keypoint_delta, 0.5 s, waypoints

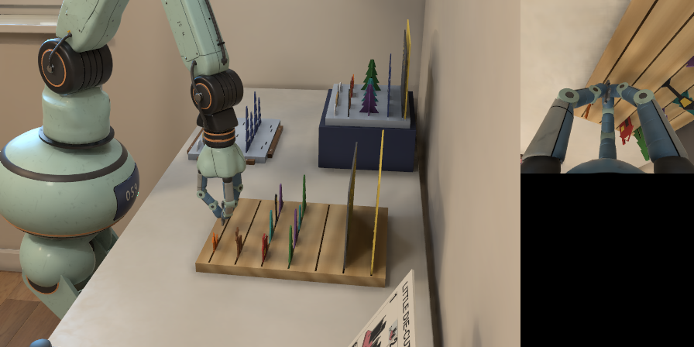R -89 648 1201, 0 100 -1, 98 0 -18, 0, tips 0 -9 146, 6 4 145, -4 4 145. Base. Camera 712, -1 43 90, 100 3 0

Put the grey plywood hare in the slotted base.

R507473551475500497527500503t500524484i475484478m526483477 B500500500
